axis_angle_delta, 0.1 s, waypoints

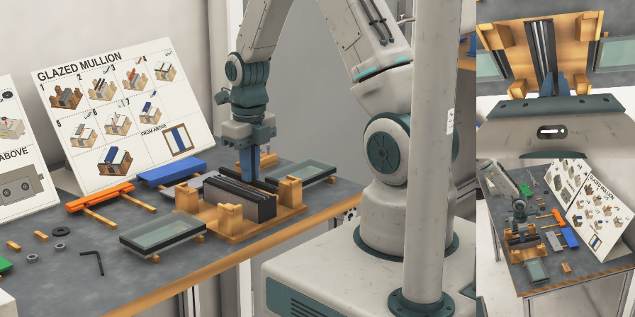R 493 -65 937, 0 0 -100, 2 -100 0, 10. Base. Camera -608 947 1558, 70 -62 -36, -67 -74 -3

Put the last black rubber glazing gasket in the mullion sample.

position: 0.1 0.2 -0.2; rotation: -0.31 -0.02 0.95 1.0; gripper: 0.0
base: 0.0 0.0 0.0
